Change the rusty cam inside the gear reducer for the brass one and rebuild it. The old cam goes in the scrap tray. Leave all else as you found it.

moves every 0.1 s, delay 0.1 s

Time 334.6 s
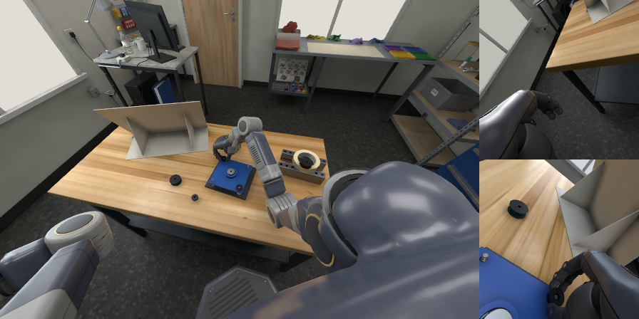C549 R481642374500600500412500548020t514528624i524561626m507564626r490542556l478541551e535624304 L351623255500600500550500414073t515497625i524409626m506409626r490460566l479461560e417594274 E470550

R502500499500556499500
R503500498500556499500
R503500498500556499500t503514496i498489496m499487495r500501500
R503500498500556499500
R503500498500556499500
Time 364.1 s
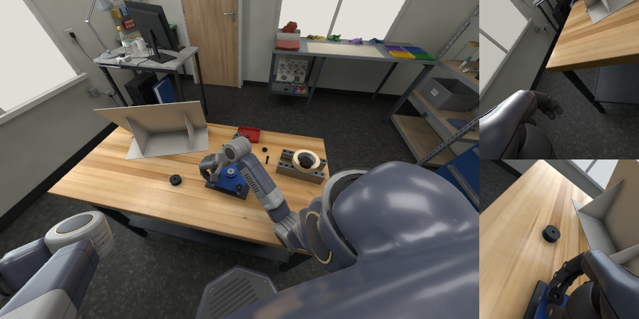C549 R471642347500600500414500552020t514527624i524561626m506563625r490541558l479541552e540631288 L351622255500600500550500414073t515497625i524409626m506409626r490460566l479461560e417594274 E470550

R502500499500555499500
R502500499500556499500
R502500499500558499500e476490527
R501499499500548499500
R501499499500531500500
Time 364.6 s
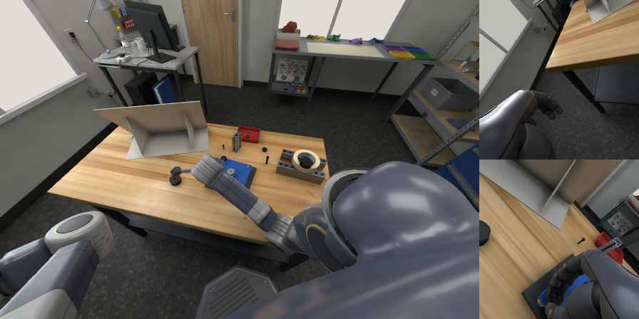C549 R471642347500600500503500600020t516527624i524562626m506562625r490542556l478541551e532630290 L351622255500600500550500414073t515497625i524409626m506409626r490460566l479461560e417594274 E470550

R501499499500520500500
R501499499500516500500t501511497i498490497m500496498r499501499
R501499499500516500500t501512497m500495498
R501499499500516500500t501511497
R501498499500516500500m500495498e478497492
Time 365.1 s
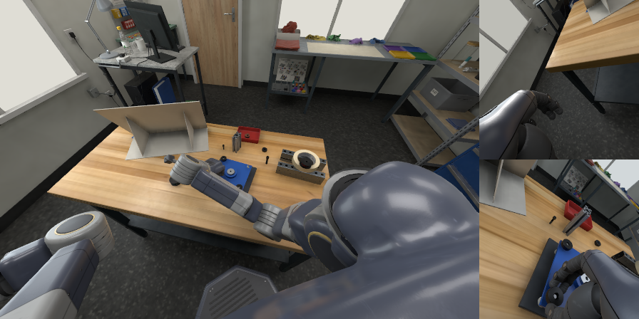C549 R471642347500600501546500589021t515527624i524562626m506562625r490543556l478542551e524626296 L351622255500600500550500414073t515497625i524409626m506409626r490460566l479461560e417594274 E470550

R501499499499512500500e477500483
R501499498
R501499498500501500500t502513497
Rt502515497i498489497m500494498
Rt502517496i498488496m500493497
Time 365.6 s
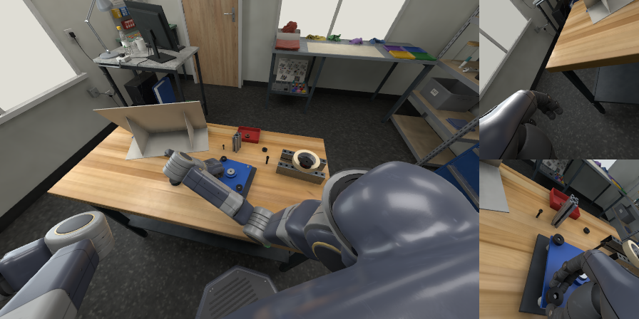C549 R471642347500600500561500580021t515526624i524561626m506563625r490543556l478542551e517626292 L351623255500600500550500414073t515497625i524409626m506409626r490460566l479461560e417594274 E470550

R501499499500499500500t501508498i499494498m500496499
R501499499500498500500t500499500i499500500m499500500
R501499499500492500500t500498500i499502500m500501500
R501499499500483500500t500497500i499503500m500503500
R501500499500470500500t500496500i500503500m500504500
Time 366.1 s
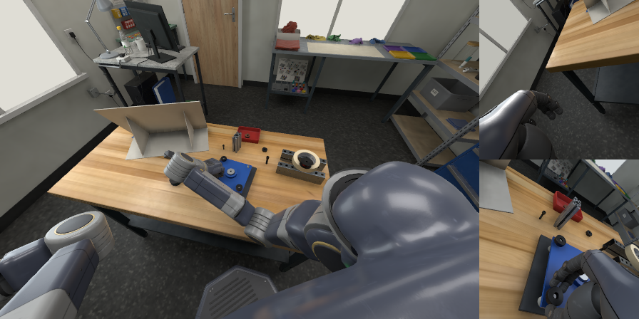C549 R471642347500600500554500584024t515525624i524564626m506564625r490543556l478542551e518626291 L351623255500600500550500414073t515497625i524409626m506409626r490460566l479461560e417594274 E470550

R501500499500457500500t500496500i500507499m500506500r500499502l500499502
R501500500500449500500t500499500r501497503l500499504
R500499500500446501500t500501500r500498506l500499503
R500499499500446501500r500499504l501499505
R501499499500446500500i499500500
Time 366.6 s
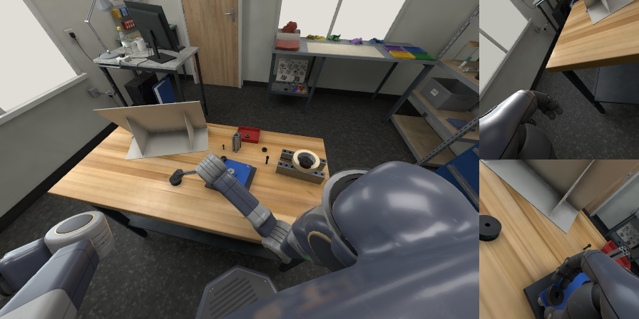C549 R471642347500600499470501595033t515522624i524571625m506570625r490540560l478540555e531632283 L351622255500600500550500414073t515497625i524409626m506409626r490460566l479461560e417594274 E470550

R501500500500446500500r500500502l501499504
R501499500500447501500r500500502l500500502
R501499500500446501500r500500502
R501499500499446501500r500500502l500500501
R501499499499446501500r500500502
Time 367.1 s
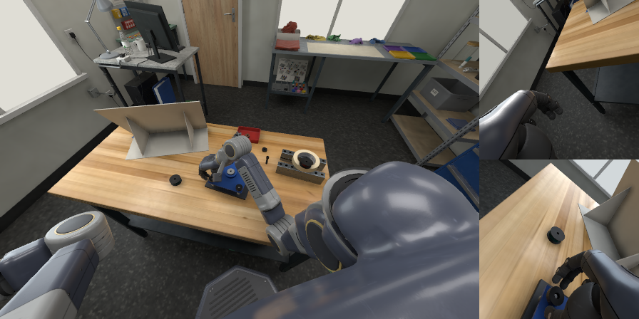C549 R471642347501600501403501525033t515523624i523571625m506570625r490540564l478539559e534631288 L351622255500600500550500414073t515497625i524409626m506409626r490460566l479461560e417594274 E470550

R501499499499446501500r500500502
R501499499499446500500
R502499500500446500500
R501499499500446500500e491468543
R500499498499446500500e497460546
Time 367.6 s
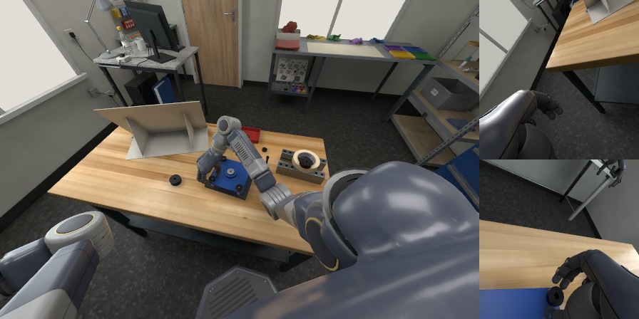C549 R471642346500600501429500430033t515523624i523571625m506570625r490540566l478539560e530620310 L351622255500600500550500414073t515497625i524409626m506409626r490460566l479461560e417594274 E470550

R502499500499459500500e499465537
R503499501500481500500
hold
hold
hold
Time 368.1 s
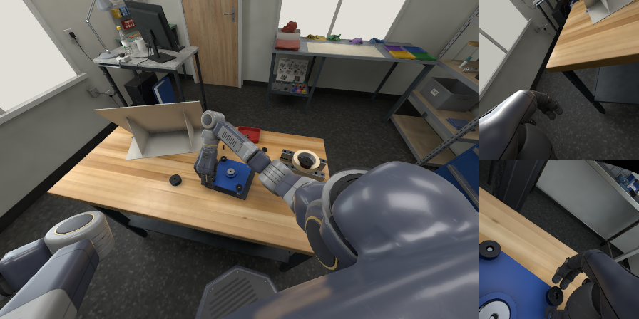C549 R471642346500600500470500405033t515523624i523571625m506571625r490540566l478539560e529608323 L351622255500600500550500414073t515497625i524409626m506409626r490460566l479461560e417594274 E470550

Rt500505500i500495500m501495500
hold
Ri500495500m500495500
Rt500499500i500495500m500494500
Ri500495500m500494500
Ri500495500m500499500
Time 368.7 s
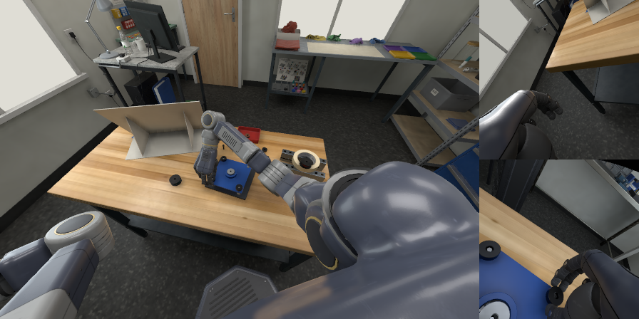C549 R471642346500600500469500405024t515526624i523565626m506565626r490540566l478539560e529608323 L351622255500600500550500414073t515497625i524409626m506409626r490460566l479461560e417594274 E470550

Rt500504499i500499499m500498498
Rt501512498i500497499m499495498r500500498l501500498
Rt501514497i499495498m499493497r500500497
Rr500500497l501500497
R501500499500511500500i499493498m500492497r500500497e509503498
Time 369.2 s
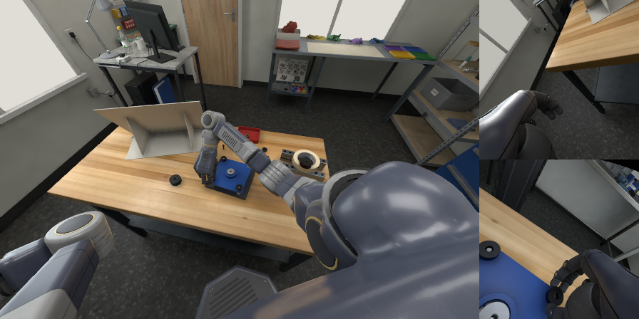C549 R471642346500600500469500405021t515527624i524563625m506563625r490540564l479539558e529608323 L351622255500600500550500414073t515497625i524409626m506409626r490460566l479461560e417594274 E470550

R501500499500531500500r500500497l501500497
R501500499500547500500t501512497i499494498m500493498r500500497
R501500499500555500500t501514496i499494498r500500497l500500498
R501500500500558500500t502516496i499493498m500492497r500501497l500500498
R501500500501559500500t503518495i499492498m500490496l500500498
